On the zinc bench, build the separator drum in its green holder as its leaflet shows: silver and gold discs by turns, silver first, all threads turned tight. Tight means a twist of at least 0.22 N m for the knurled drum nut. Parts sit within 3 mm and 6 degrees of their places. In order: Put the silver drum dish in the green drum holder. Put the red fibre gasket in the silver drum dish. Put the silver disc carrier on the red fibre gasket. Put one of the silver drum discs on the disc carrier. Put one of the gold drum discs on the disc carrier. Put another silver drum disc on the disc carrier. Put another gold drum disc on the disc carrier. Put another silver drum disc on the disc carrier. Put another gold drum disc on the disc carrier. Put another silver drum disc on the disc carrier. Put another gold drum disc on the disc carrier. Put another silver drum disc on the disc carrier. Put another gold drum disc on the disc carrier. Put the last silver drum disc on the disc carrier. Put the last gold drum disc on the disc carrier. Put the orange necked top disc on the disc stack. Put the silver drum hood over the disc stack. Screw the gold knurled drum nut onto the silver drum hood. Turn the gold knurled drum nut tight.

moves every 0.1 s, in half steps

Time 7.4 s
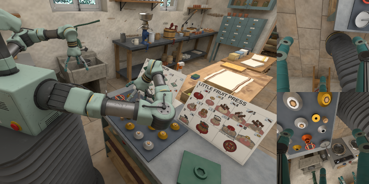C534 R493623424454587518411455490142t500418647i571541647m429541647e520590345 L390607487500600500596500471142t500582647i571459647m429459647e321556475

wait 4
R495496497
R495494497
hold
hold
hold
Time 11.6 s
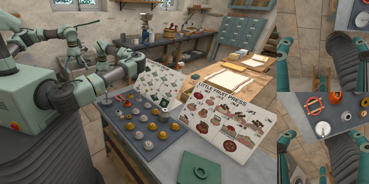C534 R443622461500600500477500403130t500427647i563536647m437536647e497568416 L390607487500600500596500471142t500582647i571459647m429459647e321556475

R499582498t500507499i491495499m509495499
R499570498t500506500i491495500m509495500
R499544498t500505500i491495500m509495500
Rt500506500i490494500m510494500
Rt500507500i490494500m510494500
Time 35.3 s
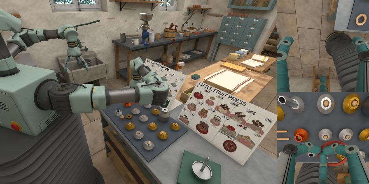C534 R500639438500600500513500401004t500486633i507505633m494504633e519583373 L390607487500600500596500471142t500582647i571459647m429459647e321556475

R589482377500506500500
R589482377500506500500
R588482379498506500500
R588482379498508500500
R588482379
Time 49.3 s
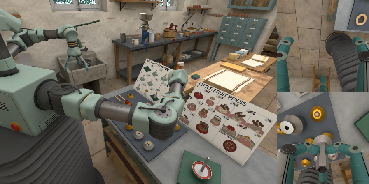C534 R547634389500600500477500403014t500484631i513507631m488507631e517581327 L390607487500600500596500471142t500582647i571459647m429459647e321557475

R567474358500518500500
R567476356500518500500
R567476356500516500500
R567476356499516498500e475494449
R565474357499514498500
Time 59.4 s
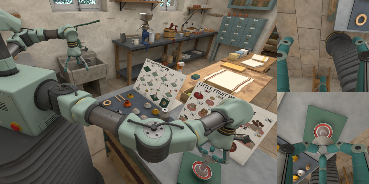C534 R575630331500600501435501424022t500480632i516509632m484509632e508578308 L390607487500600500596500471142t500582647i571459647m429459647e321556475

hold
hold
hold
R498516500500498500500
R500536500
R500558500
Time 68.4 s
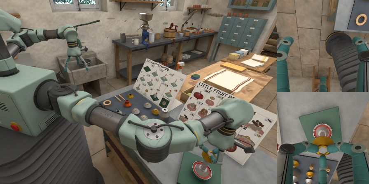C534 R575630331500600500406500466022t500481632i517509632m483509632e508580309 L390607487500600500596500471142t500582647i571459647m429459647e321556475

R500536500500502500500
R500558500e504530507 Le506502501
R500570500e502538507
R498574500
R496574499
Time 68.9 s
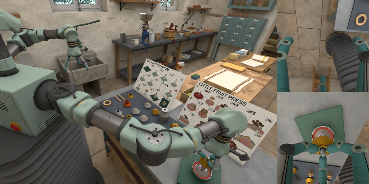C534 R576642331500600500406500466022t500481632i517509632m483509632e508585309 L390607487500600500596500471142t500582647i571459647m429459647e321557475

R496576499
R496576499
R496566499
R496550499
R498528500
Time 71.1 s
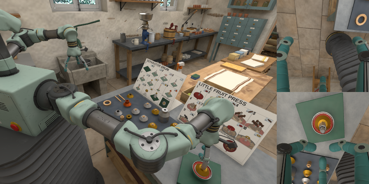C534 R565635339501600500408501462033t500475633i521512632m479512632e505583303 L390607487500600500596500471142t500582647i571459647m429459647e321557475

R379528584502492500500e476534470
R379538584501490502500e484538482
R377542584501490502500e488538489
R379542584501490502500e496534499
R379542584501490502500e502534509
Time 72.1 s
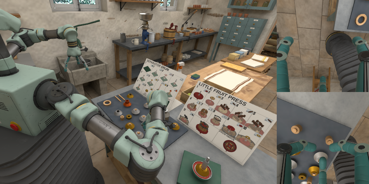C534 R519651373501600500413501451033t500475633i521512632m479512632e504594303 L390607487500600500596500471142t500582647i571459647m429459647e321556475

R387538578
R404530566502496500500
R424522550e534478555
R450514529502498500500
hold
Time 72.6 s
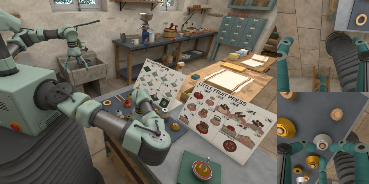C534 R504657384501600500414501449033t500475633i521512632m479512632e510593314 L390607487500600500596500471142t500582647i571459647m429459647e321557475

hold
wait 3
R498496500
hold
R500496500
R500496502
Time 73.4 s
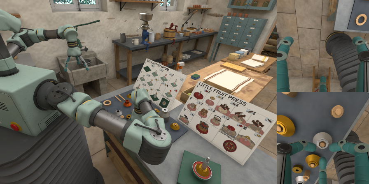C534 R503657385500600501414501449033t500475633i521512632m479512632e511593315 L390607487500600500596500471142t500582647i571459647m429459647e321557475

hold
hold
hold
R497516497
R497532495500498500500e506484510
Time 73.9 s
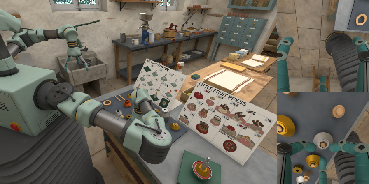C534 R503658385500600501414501449033t500475633i521512632m479512632e511593315 L390607487500600500596500471142t500582647i571459647m429459647e321557475

R497542495
R497540497
R496526499500500500500
R497514497
hold
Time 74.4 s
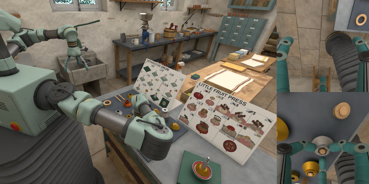C534 R503665385500600500415500448033t500475633i521512632m479512632e512590316 L390607487500600500596500471142t500582647i571459647m429459647e321557475

hold
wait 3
R498496500
Rt500510500i493496500m507496500
Rt500502500i499500500m501500500
R498494500t500504498i496498498m505498498e505486512
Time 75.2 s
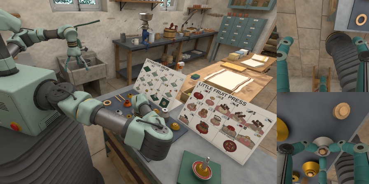C534 R503665385500600500414500448029t500478634i520512633m480512633e512590316 L390607487500600500596500471142t500582647i571459647m429459647e321557475

Rt500503497i496497497m504497497
R498494500t500504498i496497497
Ri497498499
R498494500i498499499m502499499
R499492498t500502499i497498499m503498499
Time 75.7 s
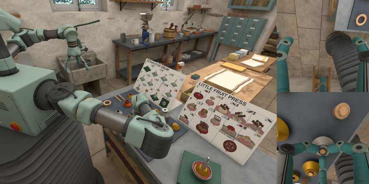C534 R503664385500600500414500448023t500481631i517510631m483510631e512589317 L390607487500600500596500471142t500582647i571459647m429459647e321557475

R497492497t500503498i496498498m504498498
R497492497t500504499i495497498m505497498
R496480499t500505498i494497497m506497497
R498458500i493496497m507496497
R503426497500498500500t500506497i492496496m508496496
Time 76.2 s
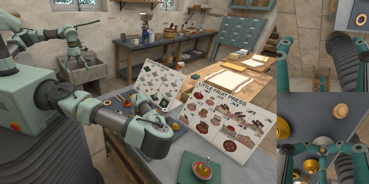C534 R503662385500600500415500448022t500481632i517510631m483510632e512589316 L390607487500600500596500471142t500582647i571459647m429459647e321557475

R511394490500496500500t500506496i492495495m508495495
R526376475500492500500t500507496i491495494m509495494
R549374458500488500500i490494494
R574390440498486500500e475490451
R596412426498486500500e472490452
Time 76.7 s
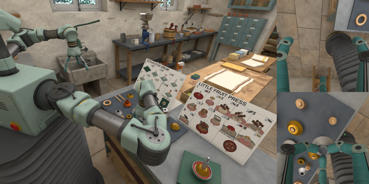C534 R510641380500600501417501444022t500481632i517510632m483509632e508587309 L390607487500600500596500471142t500582647i571459647m429459647e321557475

R611438415498484500500e470488452
R618460409500484500500
R624476404500482500500
R624484402498482500500
R626486403499482498500e488476483
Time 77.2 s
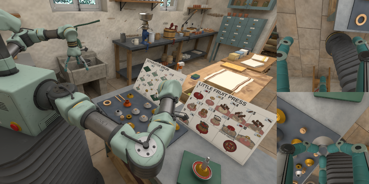C534 R533633363499600501424500435022t500481632i517510632m483509632e502584300 L390607487500600500596500471142t500582647i571459647m429459647e321557475

R626488403499482498500e497480495
R626488405500484498500
R626488405499484498500
R624490404499486498500
R623490406499486498500e531480544
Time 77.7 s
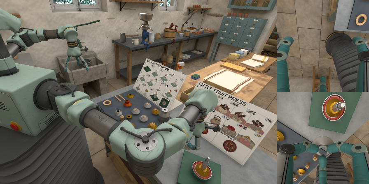C534 R558631344499600500431500427022t500481632i517510632m483509632e503579300 L390607487500600500596500471142t500582647i571459647m429459647e321556475

R611490415499488498500e533486551
R591490429e535494553
R563492451e528494546
R534494471
R513496487
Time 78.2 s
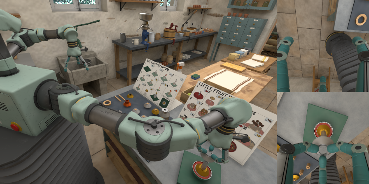C534 R575630332499600500435500424022t500481632i517510632m483509632e508577308 L390607487500600500596500471142t500582647i571459647m429459647e321557475

hold
hold
hold
hold
R500514502500498500500
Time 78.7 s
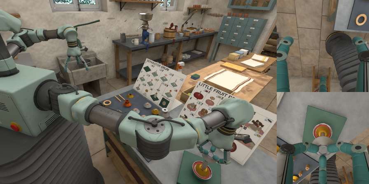C534 R575630331500600500435500424022t500481632i517510632m483509632e508576309 L390607487500600500596500471142t500582647i571459647m429459647e321557475

R501534502
R501556502500496500500
R500570500
R498574500
R497572497
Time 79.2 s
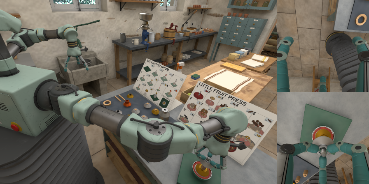C534 R576642331500600499437499423022t500481632i517510632m483509632e509580309 L390607487500600500596500471142t500582647i571459647m429459647e321557475

R496572499e503532505 Le502500500
R496572499
R498562500
R498546500
R499526498
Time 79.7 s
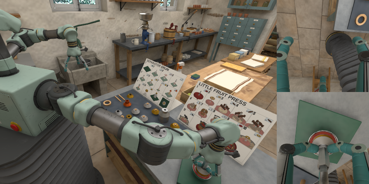C534 R576655331500600499437499423022t500482632i517510632m483510632e509585310 L390607487500600500596500471142t500582647i571459647m429459647e321557475

hold
hold
hold
hold
R498496500t500504498i495497497m505498498
Rt500501500i499500500m501500500
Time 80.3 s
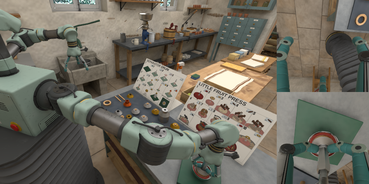C534 R576656331500600500437500422022t500482632i517510632m483510632e509585310 L390607487500600500596500471142t500582647i571459647m429459647e321557475

R498492500t500498500i501501500m499501500
R496488499t500496500i503501500m497501500
R496472499t500495500i504502500m496502500
R496450499t500495500i504502500
R497416497502498500500
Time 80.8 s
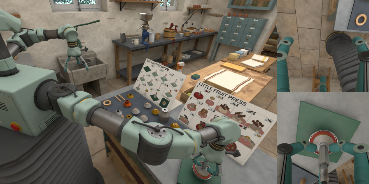C534 R576651331500600500437500423031t500476632i520512632m479512632e509584310 L390607487500600500596500471142t500582647i571459647m429459647e321557475

R496390501
R492378517500496500500e504464507
R488386542500494500500
R481426578500492500500
R476472609500492500500
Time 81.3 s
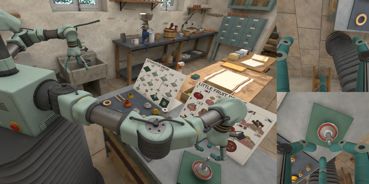C534 R575633336500600500439500421033t500475632i521512632m479512633e509578310 L390607487500600500596500471142t500582647i571459647m429459647e321557475

R472514627500492500500
R470536633500492500500
R468548632502490500500
R468552632502490500500
R468554632502490499500
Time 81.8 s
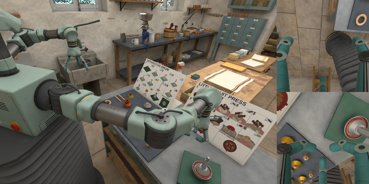C534 R570640364500600500445500417033t500475632i521512632m479512633e513580319 L390607487500600500596500471142t500582647i571459647m429459647e321557475

R468556632502492499500
R469556630500492498500
R471556631500494500500
R471556629502494500500
R473552623502494500500
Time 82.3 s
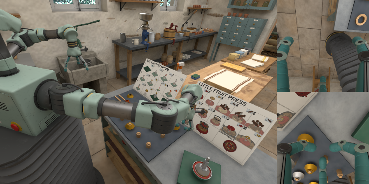C534 R565650388500600500448500414033t500475632i521512632m479512633e519582334 L390607487500600500596500471142t500582647i571459647m429459647e321557475

R475544603
R479532579
R484518548
hold
R494500507
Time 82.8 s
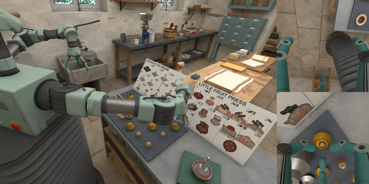C534 R562657403500600501450500414033t500475632i521512632m479512633e521585346 L390607487500600500596500471142t500582647i571459647m429459647e321556475

hold
hold
hold
R498514500e503500513
R498532500498498500500e501504521
R498542500
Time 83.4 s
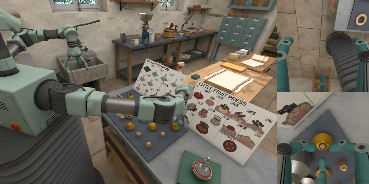C534 R562660403500600500450500413033t500475632i521512632m479512633e521585347 L390607487500600500596500471142t500582647i571459647m429459647e321556475

R498538500
R497526497
R497512497
hold
hold
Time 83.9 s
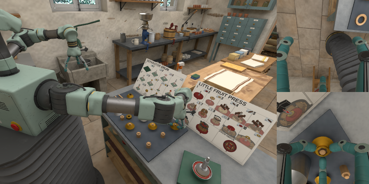C534 R562665403500600500451500413033t500475632i521512632m479512633e521586348 L390607487500600500596500471142t500582647i571459647m429459647e321556475

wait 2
Rt500505500i497498500m504498500
R498494500t500512500i490494500m510494500
Rt500503499i498499499m503499499
R499494498t500503497i495497496m505497496
Rt500501497
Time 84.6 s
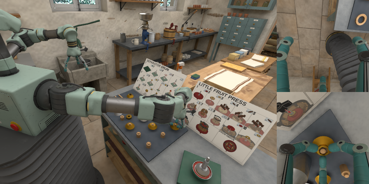C534 R562664403500600500451500413025t500480632i519511632m482511632e521586348 L390607487500600500596500471142t500582647i571459647m429459647e321556475

R499496498t500504499i495497498m504497498
R496492499m503498499
Rt500504499i496497499m504497499
R496492499t500504498i495497497m505497497
R496488499t500505497i494496496m506496496
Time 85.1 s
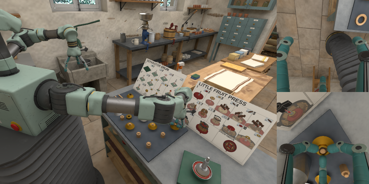C534 R562664403500600500451500413022t500481632i517510632m484510632e521586348 L390607487500600500596500471142t500582647i571459647m429459647e321556475

R499470498t500506497i493496496m507496496
R499450496i492495495m508495495
R501422478500496498500t500507496
R504402458500494498500i491494494m509495494
R509400426500488500500
